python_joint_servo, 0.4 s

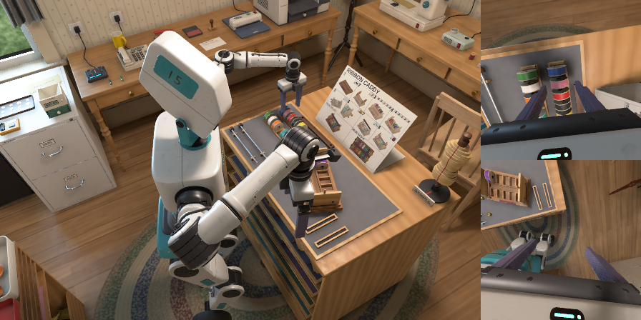R joints -4 136 38 99 -37 105 -146, 326 -296 416, 0 0 -100, 0 -100 0, 128. L joints 101 65 -106 73 96 -86 118, 495 502 95, 0 0 -100, 93 37 0, 74. Torso joints 348. Base. Camera 174 -797 1212, 3 66 -75, 99 -11 -6
right.servo_j([-0.069, 2.382, 0.657, 1.722, -0.650, 1.825, -2.548])
right.gripper.move(0.128)
left.servo_j([1.757, 1.140, -1.847, 1.267, 1.675, -1.495, 2.062])
left.gripper.move(0.074)
torso.move(0.348)
base.move(0.000, 0.000, 0.000)

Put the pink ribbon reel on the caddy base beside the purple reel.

left.servo_j([1.669, 1.153, -1.853, 1.290, 1.660, -1.400, 2.074])
